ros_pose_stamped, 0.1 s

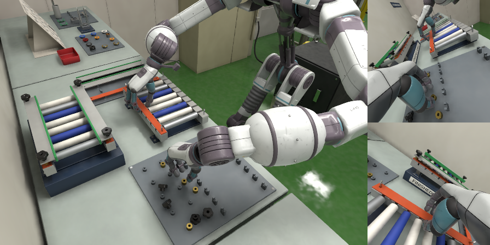R 727 -39 77, 4 -1 -100, 100 1 4, 25, tips 22 35 153, 34 81 155, 8 81 155. L 755 335 50, 0 1 -100, -31 95 1, 22, tips 21 -37 153, 34 -79 154, 9 -79 154. Base. Camera 1034 774 723, -40 -64 -66, -85 53 0
right_pose: {position: {x: 0.7267, y: -0.0390, z: 0.0769}, orientation: {x: 0.702, y: 0.712, z: 0.010, w: 0.017}}
right_gripper: {position: 0.0248}
right_thumb: {thumb_x: 0.0216, thumb_y: 0.0355, thumb_z: 0.1528}
right_index: {index_x: 0.0335, index_y: 0.0808, index_z: 0.1546}
right_middle: {middle_x: 0.0080, middle_y: 0.0806, middle_z: 0.1551}
left_pose: {position: {x: 0.7549, y: 0.3349, z: 0.0502}, orientation: {x: 0.159, y: -0.987, z: -0.003, w: 0.000}}
left_gripper: {position: 0.0223}
left_thumb: {thumb_x: 0.0213, thumb_y: -0.0366, thumb_z: 0.1530}
left_index: {index_x: 0.0338, index_y: -0.0791, index_z: 0.1545}
left_middle: {middle_x: 0.0094, middle_y: -0.0795, middle_z: 0.1544}
base: {forward: 0.0000, left: 0.0000, turn_left: 0.000}

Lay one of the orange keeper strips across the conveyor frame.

right_pose: {position: {x: 0.7269, y: -0.0391, z: 0.0769}, orientation: {x: 0.702, y: 0.712, z: 0.010, w: 0.017}}
right_gripper: {position: 0.0312}
right_thumb: {thumb_x: 0.0215, thumb_y: 0.0326, thumb_z: 0.1531}
right_index: {index_x: 0.0336, index_y: 0.0832, index_z: 0.1546}
right_middle: {middle_x: 0.0080, middle_y: 0.0837, middle_z: 0.1546}
left_gripper: {position: 0.0219}
left_thumb: {thumb_x: 0.0211, thumb_y: -0.0367, thumb_z: 0.1530}
left_index: {index_x: 0.0339, index_y: -0.0793, index_z: 0.1546}
left_middle: {middle_x: 0.0095, middle_y: -0.0797, middle_z: 0.1545}
base: {forward: -0.0001, left: 0.0000, turn_left: 0.000}
